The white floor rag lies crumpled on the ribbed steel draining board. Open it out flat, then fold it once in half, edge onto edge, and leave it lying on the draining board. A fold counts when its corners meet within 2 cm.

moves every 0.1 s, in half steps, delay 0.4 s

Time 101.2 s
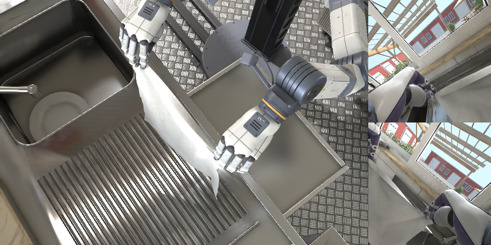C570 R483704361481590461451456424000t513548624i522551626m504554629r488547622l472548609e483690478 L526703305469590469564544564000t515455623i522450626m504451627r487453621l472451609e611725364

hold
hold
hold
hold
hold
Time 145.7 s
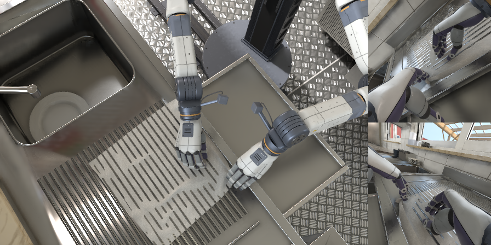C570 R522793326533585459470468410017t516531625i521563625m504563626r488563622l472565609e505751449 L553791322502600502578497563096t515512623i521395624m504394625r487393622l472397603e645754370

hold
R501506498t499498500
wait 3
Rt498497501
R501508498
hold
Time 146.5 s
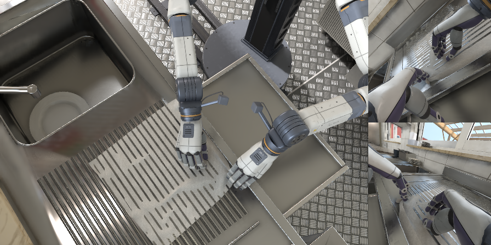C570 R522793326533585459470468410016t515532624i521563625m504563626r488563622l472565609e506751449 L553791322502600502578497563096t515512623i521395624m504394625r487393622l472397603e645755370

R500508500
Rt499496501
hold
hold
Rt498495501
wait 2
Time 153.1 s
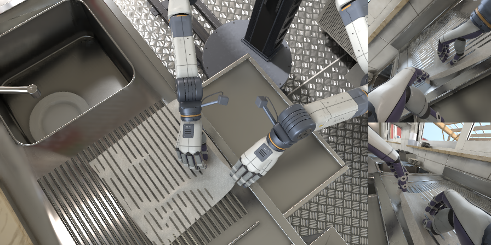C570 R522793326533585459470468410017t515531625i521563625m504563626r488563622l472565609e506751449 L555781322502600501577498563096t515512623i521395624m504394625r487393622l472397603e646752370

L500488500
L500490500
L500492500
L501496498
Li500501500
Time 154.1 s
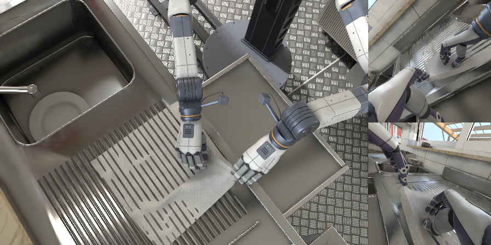C570 R522793326533585459470468410017t515531624i521563625m504563626r488563622l472565609e506751449 L555777322500600501577499563096t515512623i522396624m504394625r487393622l472397603e646751370

Li499504501
Li499505502
Li499505501
Rt498491501
Li500501500
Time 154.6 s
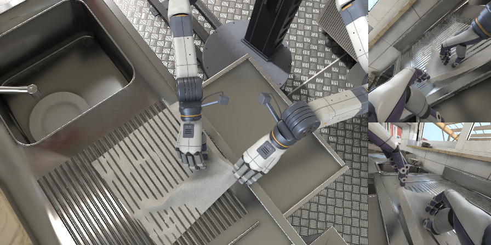C570 R523793326533585459470468410017t515531625i521563625m504563626r488563622l472565609e506751449 L555777322500600501577500563096t515512623i521402626m504394625r487393622l472397603e646751370

R500510500
Rt497491501
hold
hold
hold
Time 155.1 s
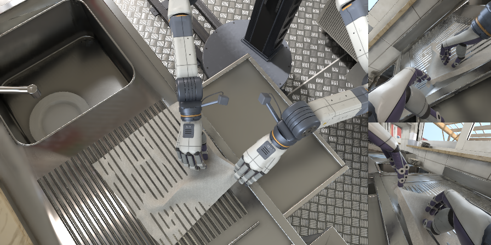C570 R522793326533585459470468410017t515531625i521563625m504563626r488563622l472565609e506751449 L555777322500600501577500563096t515512623i521405627m504394625r487393622l472397603e646751370

Rt497492501
Li499500500
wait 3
Li500499500
hold
Rt498492500
hold
hold
Rt499498500m500498499r500495500l500495500
Rt501509498i500495498m500496498 Li501499500
R500508500t502519494i499490497m500494497
Rt503524491i499488496m500494497 Li500497499
Rt502515494i500493498m500496499r500497500l500499500 Li500494498
R500508500t500505499i500497499r500497500l500498500 Li500493498
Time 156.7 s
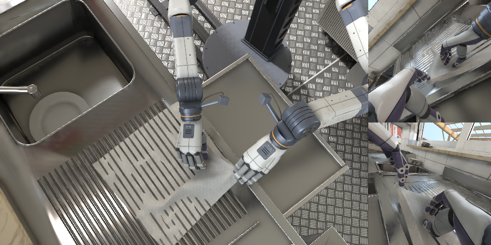C570 R523793326533585459470468410014t515532623i521562624m504561625r488560622l472561609e506751449 L555777322500600501577500563096t515512623i521403626m504394625r487393622l472397603e646751370

R500510500t500499502i500498500m500500502r500496500l500498500
R500510500503500499500t500496503i500499501r500495499l500497500
Rt500494503i500499501r500495499l500497500
Rr500494499l500497500
Rt499496502r500493499l500497500
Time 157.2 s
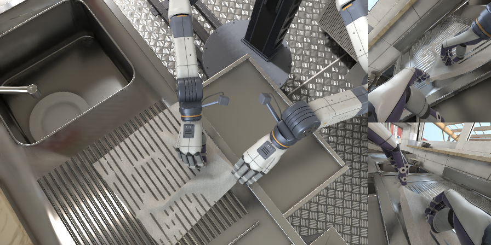C570 R522793326533585459471468410000t516546620i521557623m504555623r488559622l472559609e506751449 L555777322500600501577500563096t515512623i521395624m504394625r487393622l472397603e646751370

Rt499497501i500501500
Rm500500501r501491495
Rr502487494
hold
Rr501492496
Rr500494496
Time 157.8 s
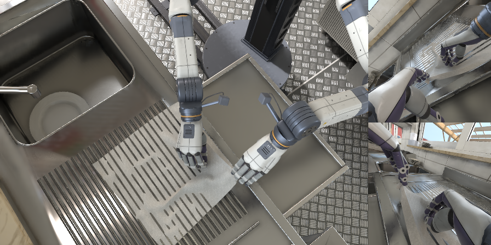C570 R523793325533585459471468410002t515539623i521556624m504555624r487556622l472554609e507751448 L555777322500600501577500563096t515512623i521395624m504394625r487393622l472397603e646751370

R502508501501500498500r500493496
Rr501494496
Rr501494496
Rr501495496
hold
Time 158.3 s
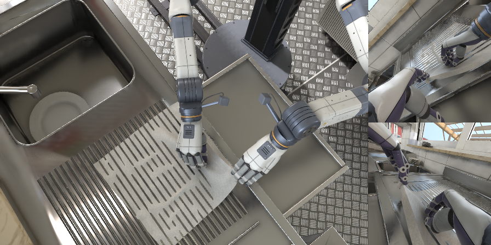C570 R523794326533585459471468410003t515538623i521557624m504555625r489544615l472554609e507751448 L555777322500600501577500563096t515512623i521395624m504394625r487393622l472397603e646751370

hold
hold
hold
R500506500
hold
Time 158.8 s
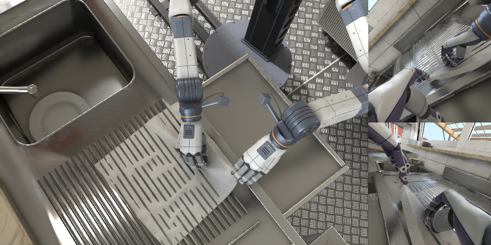C570 R523794326533585459471468410003t515539623i521557624m504556625r490537610l472554609e507751448 L555777322500600501577500563096t515512623i521395624m504394625r487393622l472397603e646751370

R501508498
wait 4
R501510498
hold
R500508500
hold
hold
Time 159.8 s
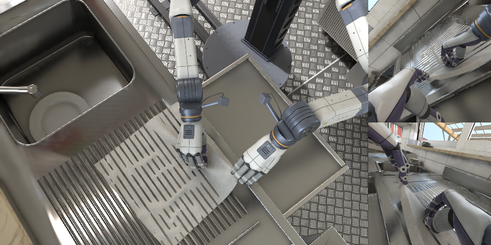C570 R523794325533585459471468410002t515539623i521557624m504555625r490537610l472554609e508751448 L555777322500600501577500563096t515512623i521395624m504394625r487393622l472397603e646751370

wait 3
R503510499
hold
R502508501
hold
R501510498
hold
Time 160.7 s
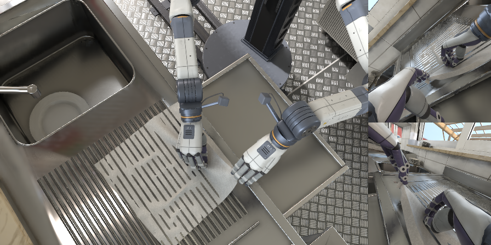C570 R523794325533585459471468410002t516539623i521557624m504555624r490537610l472554609e508751448 L555777322500600501577500563096t515512623i521395624m504394625r487393622l472397603e646751370

hold
R502508501
R502510501m500501501
hold
hold
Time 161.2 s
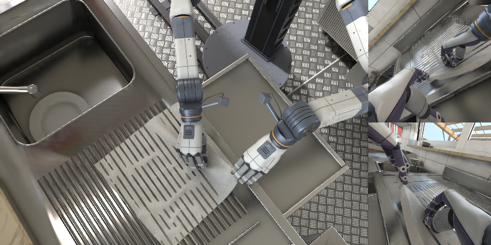C570 R523794325533585459471468410002t516539623i521557624m504555624r490537610l472554609e508751448 L555777322500600501577500563096t515512623i521395624m504394625r487393622l472397603e646751370

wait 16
L499500497
L502496494
L503492492
L502490494
L502490494498500499500
L502490494
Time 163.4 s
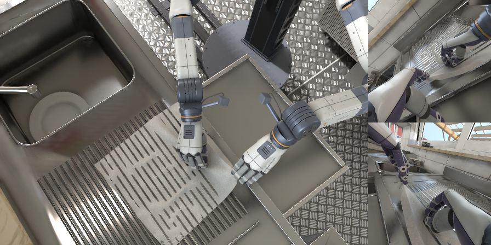C570 R523794325533585459471468410002t516539623i521557624m504555624r490537610l472554609e507751448 L555777322500600501577500563096t515512623i521395624m504394625r487393622l472397603e646751370

L503492495
L503494495i500499500
L503492495
L503492495i499500500
L503492495
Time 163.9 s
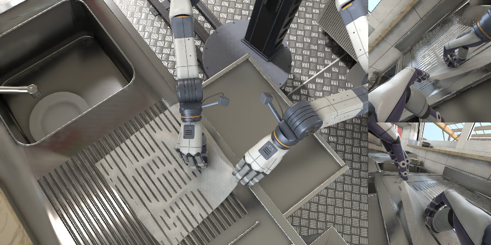C570 R523794325533585459471468410002t516539623i521557624m504555624r490537610l472554609e507751448 L556774321500600500577500563096t515512623i521395624m504394625r487393622l472397603e646750369

L503492495
L502492494
L503492495
L503494495
L502496497
